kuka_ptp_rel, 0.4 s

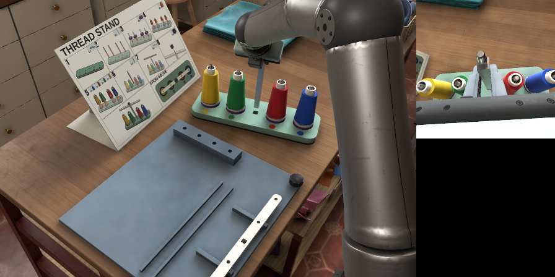R joints 38 31 1 94 -57 29 -100, 516 -485 206, 21 -67 -71, -96 -29 0, 14. Torso joints 480. Base. Camera 103 335 762, 42 -60 -68, -81 -59 1

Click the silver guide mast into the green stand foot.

PTP_REL {A1 -2.00, A2 0.93, A3 -2.26, A4 1.13, A5 -3.07, A6 -1.50, A7 4.09}
GRIP(0.0)
